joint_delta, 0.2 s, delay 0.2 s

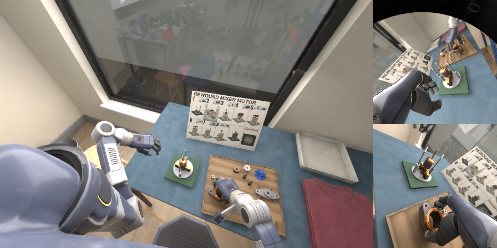R joints -43 -24 13 110 11 -50 -10, 313 -64 58, 0 0 -100, 78 63 0, 53, tips 15 13 125, 24 81 125, 7 80 125, -10 41 58, -21 39 53. L joints 48 8 -2 99 52 -114 -89, 350 286 154, 10 -18 -98, -46 87 -21, 19, tips 15 -30 125, 21 -64 125, 4 -65 126, -12 -65 122, -28 -67 109. Torso joints 709. Base. Camera 104 26 765, 60 22 -77, 34 -94 0

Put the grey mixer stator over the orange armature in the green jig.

R467547551534570400394485t502531493i499484498m500483496r499502498l500502498 L500500500499500500499500t500500500i500500500m500500501r500500500l500500500 B500500500
